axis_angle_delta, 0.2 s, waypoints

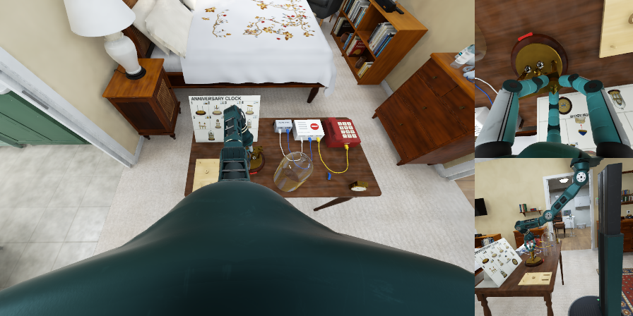R 543 -59 156, 0 0 -100, 69 73 0, 21, tips 0 -19 152, 16 9 152, -16 9 152. Base. Head -3 62. Camera 94 -3 917, 46 -2 -89, -5 -100 0

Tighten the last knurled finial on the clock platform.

position: 0.0 0.0 0.0; rotation: 0.00 0.00 1.00 3.5; gripper: 2.0; thumb: 0.0 -0.1 0.0; index: 0.1 0.0 0.0; middle: 0.0 0.0 -0.1
base: 0.0 0.0 0.0
